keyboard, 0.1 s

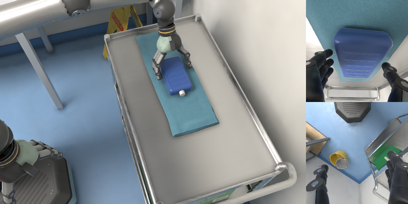R -295 698 212, 0 100 0, 46 0 89, 126, tips 0 -75 145, 23 74 147, 0 74 147, -23 74 147. L 72 915 693, 16 89 -43, 95 -3 30, 109, tips 0 66 145, 23 -61 147, 0 -60 147, -23 -62 146. Camera 1812, 0 86 51, 100 1 0

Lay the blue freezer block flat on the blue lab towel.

L> x1
